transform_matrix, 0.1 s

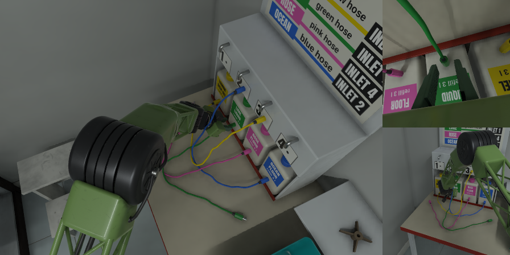R 1102 -74 72, 51 -48 -72, 69 73 0, 32. Base. Camera 558 -154 1015, 44 19 -88, 39 -92 -1
matrix: -0.519 0.688 0.507 1.102 0.492 0.726 -0.481 -0.074 -0.699 0.000 -0.715 0.072; gripper: 0.032
base: 0.000 0.000 0.000

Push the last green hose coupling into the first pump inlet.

matrix: -0.488 0.735 0.470 1.093 0.527 0.678 -0.513 -0.036 -0.696 -0.003 -0.718 0.082
base: 0.000 0.000 -0.001
